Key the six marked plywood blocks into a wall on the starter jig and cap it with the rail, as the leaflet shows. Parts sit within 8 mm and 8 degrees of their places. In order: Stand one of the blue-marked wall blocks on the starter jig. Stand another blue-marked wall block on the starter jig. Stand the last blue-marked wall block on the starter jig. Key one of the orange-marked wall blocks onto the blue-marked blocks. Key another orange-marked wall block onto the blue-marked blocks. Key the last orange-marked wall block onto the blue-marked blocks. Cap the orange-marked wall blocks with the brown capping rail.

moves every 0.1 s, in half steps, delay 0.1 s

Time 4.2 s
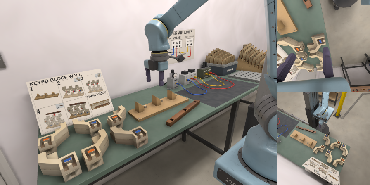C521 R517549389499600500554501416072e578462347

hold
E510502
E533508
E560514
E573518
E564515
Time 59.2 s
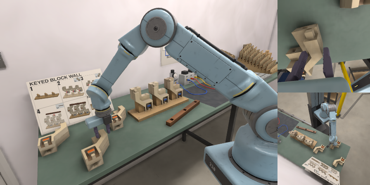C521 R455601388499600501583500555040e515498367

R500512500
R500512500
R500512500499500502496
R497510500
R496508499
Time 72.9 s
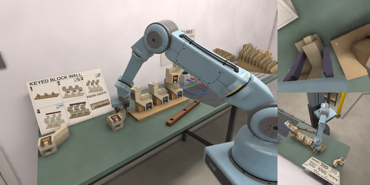C521 R469604449487591539595500532044e519504385

R500500500500500500460
R500500500500500500466
hold
hold
hold
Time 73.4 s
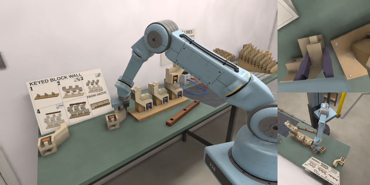C521 R469604449487591538595500532027e519504385

hold
R495474496503498505500
R489444491506494508500
R483414486511490518500
R485404484512488526500
R493404486514486530500
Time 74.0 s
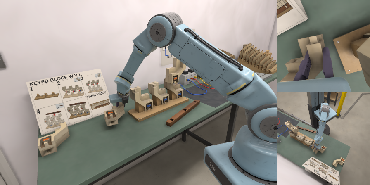C521 R467592447477587544593506537027e525493379

R502410494517484530500
R514420502517486530500
R529424509517488530500
R543426518518488531500
R551430523521488531500e570464504
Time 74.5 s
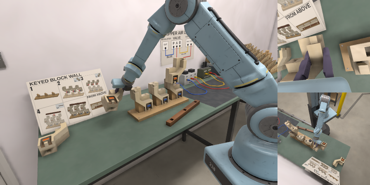C521 R470571447451571551584522550027e537482375

R565434529523492528500e569468506
R575438532525494526500
R582444536528496526500
R585452539527500523500
R590456540529502522500
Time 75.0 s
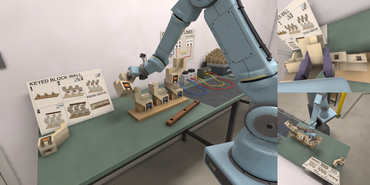C521 R488553454432543560573528562027e554473376

R591460538530504520500
R589466534533508517500
R586470532534510516500
R582476528534512516500e518510534
R577482524532512514500e517514538
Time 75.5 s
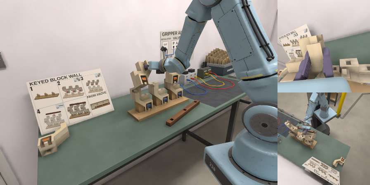C521 R513543464431512572572521566027e562472380

R571484519534514513500e512518539
R565488516535516511500e508520543
R558492512533516510500
R553494509533514510500
R546498502532514509500
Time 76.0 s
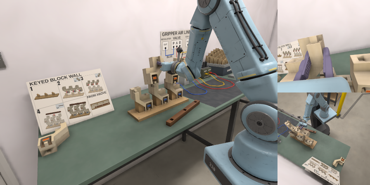C521 R532540468442481579579509560027e565477391

R538504501530514508500
R524510502523512507500
R512514502515508505500
R504510501509504502500
hold
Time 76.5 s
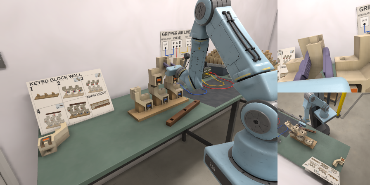C521 R541542469453460578586500552027e568485403

R500498500500500503500
hold
hold
hold
R499498502
R496498505499500502500
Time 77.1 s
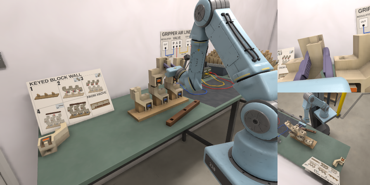C521 R541542469453458578586499551027e568486405

R498502506
R500506503
R502510501
R500510500
R499510502
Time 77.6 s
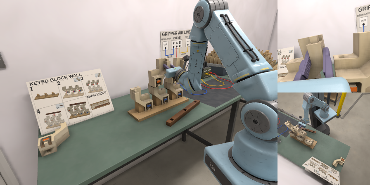C521 R541544470453459578586500551027e568487406

R499510502500500500500
R499510502
R500510500
R500508500
R500504500
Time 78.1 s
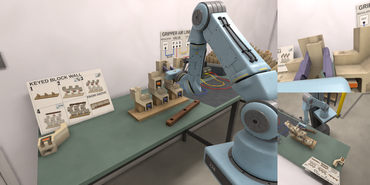C521 R540547470453459578586500551027e568490409

hold
hold
R500500500
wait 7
R500500500500500500515
hold
hold
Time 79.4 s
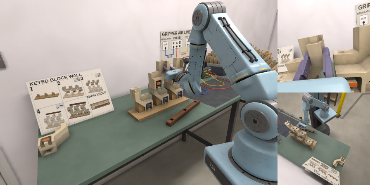C521 R541547470453459578586500551033e568490409

hold
hold
R505502504
R510504506
R517504504500500497500
R520506496
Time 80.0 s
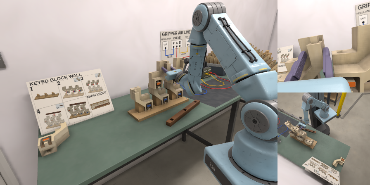C521 R542548471453459578586500551042e569490409

R522512477500500500500
R523518464
R516514463500498500500
R501506464497494497500
R477502459491486495500
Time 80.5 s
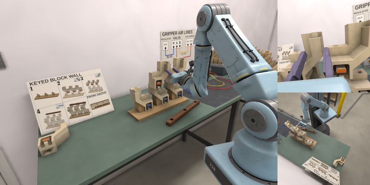C521 R547551464453460578586500552042e574491412

R452500454487478494497
R434502457484474491500
R423502461482474487500
R414504466479474485500e445470438
R410508470478474486500
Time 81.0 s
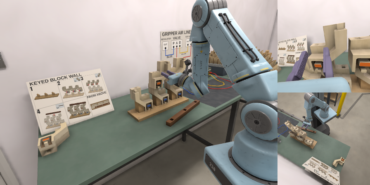C521 R531552452433475570572501569039e561484399

R407510473476474485500
R405512476476476482500
R399514480476478482500
R398518484476482482500
R397520485476484479500
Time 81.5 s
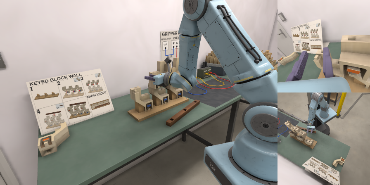C521 R508554447418498558557508582039e552480387

R398522487476486479500e472498468
R400524488477490481500
R398526490478494479500
R398526487481496479500
R401528487481500479500
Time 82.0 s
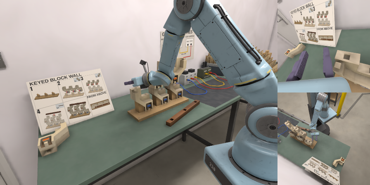C521 R479560443414525545550516585039e542480378

R402530485483504480500
R403530481484506481500
R403532478486508480500
R406532475487510478500
R408532472490514481500
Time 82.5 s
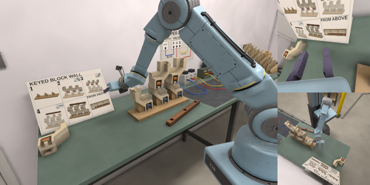C521 R452568439423547542556519581039e528487372

R409534467492516482500
R410534460492518482500
R416534457494520482500
R417534453496520483500
R418536448497520485500
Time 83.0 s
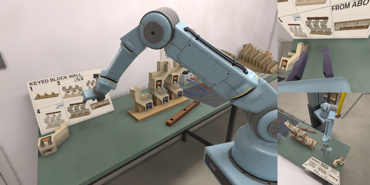C521 R428577429439563548570514570039e512499363

R425538446500522484500e436580445
R427540440502522486500e437590444
R433544437500520487500e445596453
R446546446501518490500e454596468
R460548458501514493500e469584478
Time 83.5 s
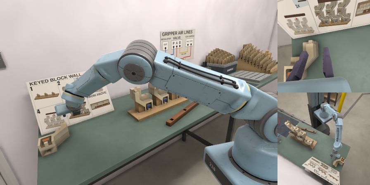C521 R407587414459571557583504555039e496521351

R477542475501508496500e481560489
R492524491e491528498
hold
hold
hold
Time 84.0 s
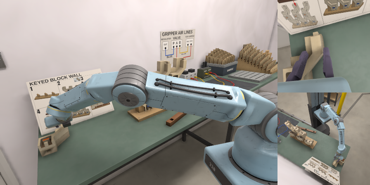C521 R401595408466572560587500550039e491534348

R499502502
R497504503502500501500
R496508505
R496510505
R498510506
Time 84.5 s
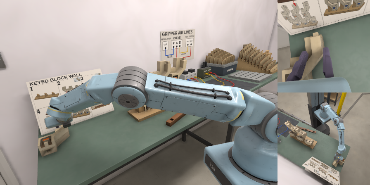C521 R401596408465572561587500550039e491535348

R496510507500502500500
R496508507
R496508507
R495508506
R495508506
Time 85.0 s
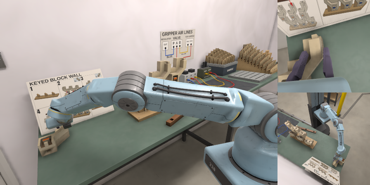C521 R400599410466572561587500549039e490539350

R496508507
R496508507
R496510507
R496508507
R495506506
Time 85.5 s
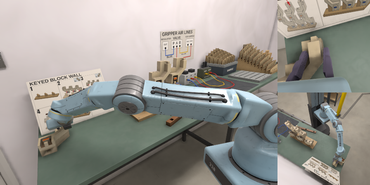C521 R399601412466572561587500549039e490543353

R495508506500500500497
R492508503
R490506502
R492504501
hold
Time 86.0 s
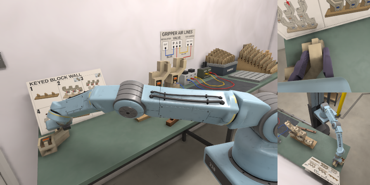C521 R397603413466572561587500549036e489549356

hold
R500500500502500501464
hold
hold
hold
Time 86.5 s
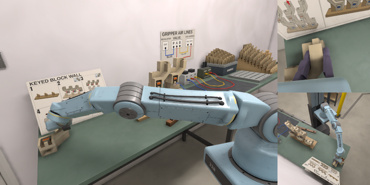C521 R396603413465571561587500549027e489549355

hold
hold
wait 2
R517492501
R536486501
R551484499
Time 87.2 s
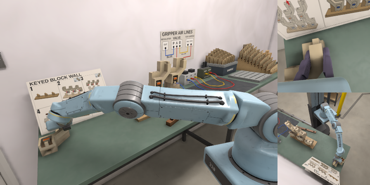C521 R398603413466571562587500549027e489546354

R559488498497500500500
R565494501
R564496502
R562500501
R561504502
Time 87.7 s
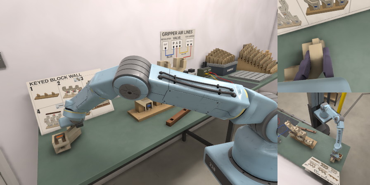C521 R413601414465571561587500549027e494527346

R551508502
R540512503499500502513
R520508501
hold
hold
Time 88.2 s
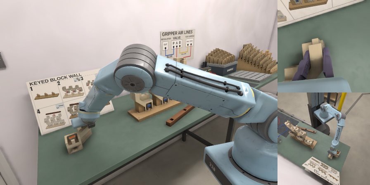C521 R425603414465571561587501549034e496521341

R502502501497500497500
R507502501487500491500
R513502500478502486500
R510500498472500484500
R504500493470500482500
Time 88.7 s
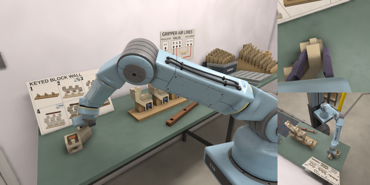C521 R427603415469578555587500549040e498517349

R501500496470500482500
R502502494469500484500
R502502494469500484500
R504502493470500482500
R504504493470500482500
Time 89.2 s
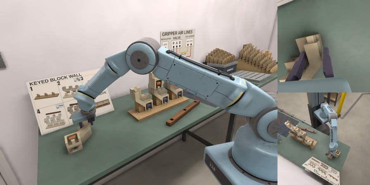C521 R428603413483594531587500549040e502517368

R502506494470500482500
R502504494470500482500
R502502494472500484500
R503500497482500490500
hold
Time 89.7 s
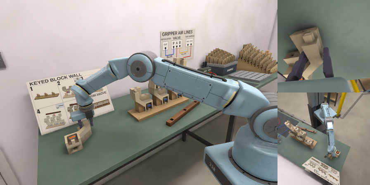C521 R429604411498600504587500549040e501528379

hold
hold
R495506496499500502496
R492510494499500502460
hold
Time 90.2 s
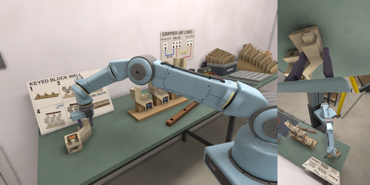C521 R428604411499600501587501549040e501530380

R498502499
hold
hold
hold
R506482505503500503500
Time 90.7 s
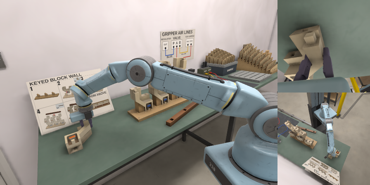C521 R428605410499600501587501549027e500531380

R515464510505500507500
R524452518508500512500
R535450527511500518500e544410495
R547450535516500524500
R556448542519500530500
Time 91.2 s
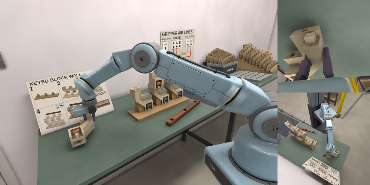C521 R433597414491599508587504549027e506517379

R559448548519498530500
R556450548519496530500
R555450547521496531500
R558446549521496534500
R556444548521496531500
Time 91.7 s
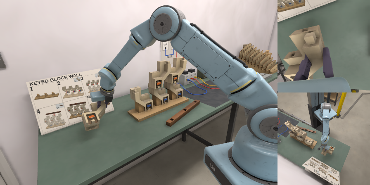C521 R448584427465590527583517553027e525493379

R558442547522496529500
R559440545523496528500
R560438543525496526500
R561436542528498526500
R565436537529500525500
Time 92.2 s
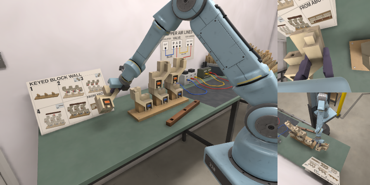C521 R465568440442569543575525561027e543480379

R568436532531502522500e544470480
R570438528531506519500e538472477
R570442523531508516500e531478473
R570448520534510513500e525482474
R571454516535514511500e521486478
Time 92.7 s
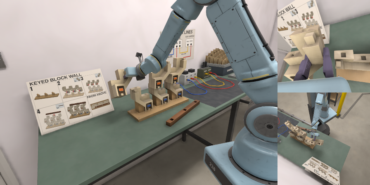C521 R484551448433542562573520565027e555472373

R571460513533516510500
R570468507532516509500
R566476506532516509500
R562488508530518508500
R552500507527516505500
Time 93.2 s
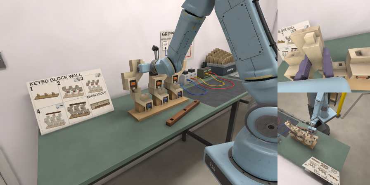C521 R503542451441514580581506559027e559469369

R535512506520512504500
R520520507513508503500
R509516505
R503506503
hold
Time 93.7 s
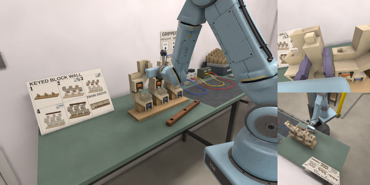C521 R512545452449499586586499551027e553473374

hold
R500498500500500503500
hold
R497500500
R496502502
R496504502
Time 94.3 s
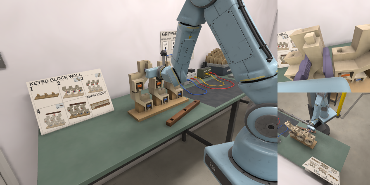C521 R511545452449499586586499551027e553473374

R499506502
R499510502
R500510500
R500510500
R500510503
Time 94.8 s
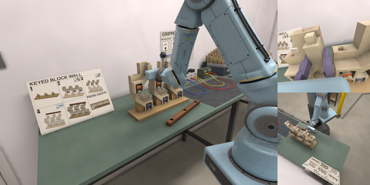C521 R511547453449499586586500551027e551475376

R500510503
R502510501
R502510501
R500508500
R500504500
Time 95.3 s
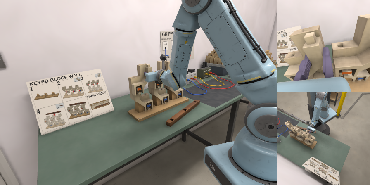C521 R511550453449499586586501551027e549476378

hold
hold
R500500500500500500500
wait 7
R500500500500500500515
hold
hold
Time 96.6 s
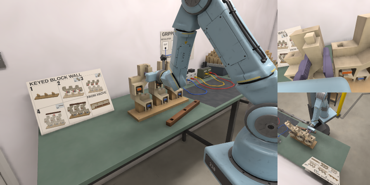C521 R511550453449498586586501551032e549477378

hold
R502500501
R505502504
R509504505500500497500
R516502503
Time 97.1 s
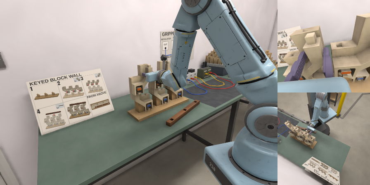C521 R512551453449498586586501551042e549477378

R521500494
R525500477
R527500462
R524500465497502500500
R522506477492504501500
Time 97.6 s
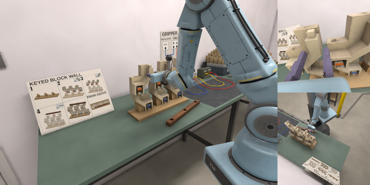C521 R518551448449499586586500551042e551475377

R525512490485506503500
R530522499476510503500
R533530504471512504500
R536534504466514505500
R537536506466516505500
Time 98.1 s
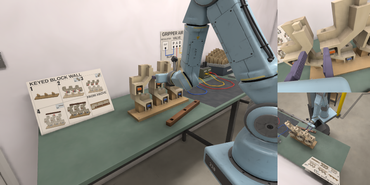C521 R526556446456515588589512543042e555472374

R536536507465516504500
R533536507466514503500
R535536506468516504500
R534538503468518504500
R533538502468516504500e520496507
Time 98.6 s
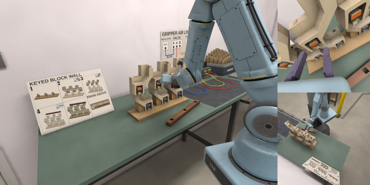C521 R536567448469544584594528520042e560470374

R534536503468516504500
R534536503466518503500
R533534499466520503500
R534534497468520504500
R534534497469518502500
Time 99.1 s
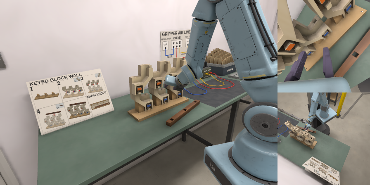C521 R544576448479565573594534497042e564470375

R534532497469518502500
R532532496469520502500
R534532495469520500500
R534532495469520500500
R532530493470520501500
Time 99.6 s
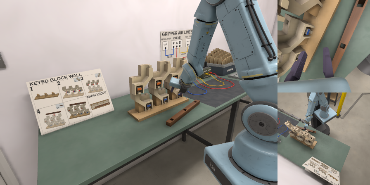C521 R554585447489583554590531471042e567471380

R532530493469522500500
R532530493469522500500
R531530492469520500500
R531528492470520501500
R529530493470520501500
